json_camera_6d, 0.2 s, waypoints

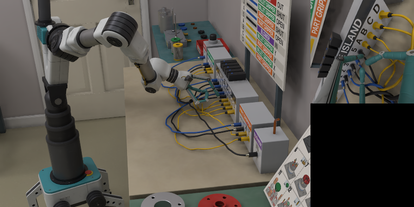R 265 -37 1859, 89 36 26, -44 82 37, 8, tips 0 0 200, 13 7 146, -14 8 146. Base. Camera 877, -6 -89 -45
{"arm": {"position": [0.265, -0.037, 1.859], "rotation": [0.081, 0.445, -0.892, -0.440, 0.819, 0.369], "gripper": 0.008, "thumb": [0.000, 0.000, 0.200], "index": [0.013, 0.007, 0.146], "middle": [-0.014, 0.008, 0.146]}, "base": [0.000, 0.000, 0.000]}

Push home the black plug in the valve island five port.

{"arm": {"position": [0.273, -0.039, 1.859], "rotation": [0.082, 0.445, -0.892, -0.440, 0.819, 0.369], "gripper": 0.008, "thumb": [0.000, -0.001, 0.200], "index": [0.013, 0.007, 0.145], "middle": [-0.014, 0.008, 0.146]}, "base": [0.000, 0.000, 0.000]}
